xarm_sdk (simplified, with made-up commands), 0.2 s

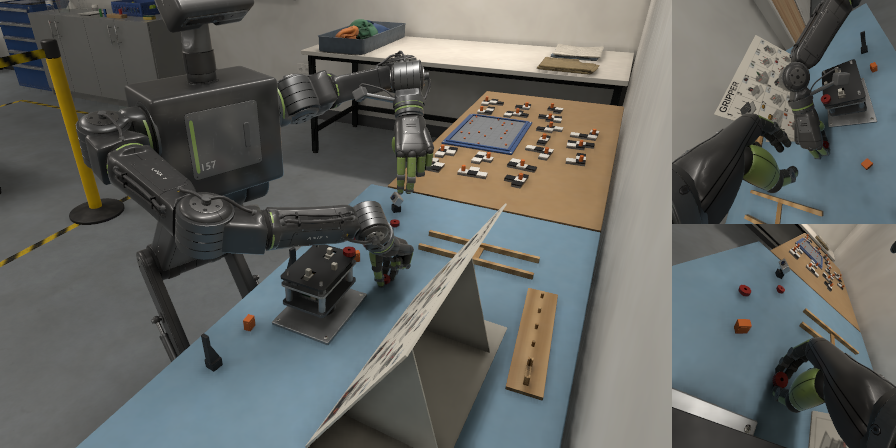R 394 200 17, 0 0 -100, -34 94 0, 17, tips 15 31 124, 24 64 125, 6 63 125, -10 40 59, -21 40 53. L 366 271 214, 1 0 -100, -80 60 -1, 30, tips 16 -24 124, 23 -69 126, 6 -69 126, -9 -40 66, -21 -39 60. Base. Camera 1053 -429 673, -69 52 -50, 61 79 -2
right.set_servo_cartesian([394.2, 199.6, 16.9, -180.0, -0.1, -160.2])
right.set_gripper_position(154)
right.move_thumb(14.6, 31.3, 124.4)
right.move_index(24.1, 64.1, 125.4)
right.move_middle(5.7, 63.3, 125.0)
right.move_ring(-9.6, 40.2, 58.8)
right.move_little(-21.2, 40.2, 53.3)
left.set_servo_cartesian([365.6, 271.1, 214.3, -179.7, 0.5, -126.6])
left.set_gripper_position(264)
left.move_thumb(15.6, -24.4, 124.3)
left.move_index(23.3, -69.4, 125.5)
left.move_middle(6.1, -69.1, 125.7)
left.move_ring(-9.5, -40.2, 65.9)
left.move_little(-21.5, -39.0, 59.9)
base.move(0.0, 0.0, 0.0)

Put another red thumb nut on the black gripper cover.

right.set_servo_cartesian([394.6, 197.8, 40.3, -180.0, -0.1, -160.7])
right.set_gripper_position(22)
right.move_thumb(15.8, 43.1, 121.2)
right.move_index(23.0, 57.4, 123.5)
right.move_middle(6.0, 58.5, 123.3)
right.move_ring(-9.6, 41.1, 57.0)
right.move_little(-21.1, 41.0, 52.2)
left.set_servo_cartesian([365.5, 271.2, 214.4, -179.7, 0.5, -126.6])
left.set_gripper_position(259)
left.move_thumb(15.7, -25.1, 124.0)
left.move_index(23.3, -69.3, 125.5)
left.move_middle(6.1, -68.9, 125.2)
left.move_ring(-9.6, -39.4, 65.4)
left.move_little(-21.3, -39.1, 59.3)
base.move(0.0, 0.1, 0.0)
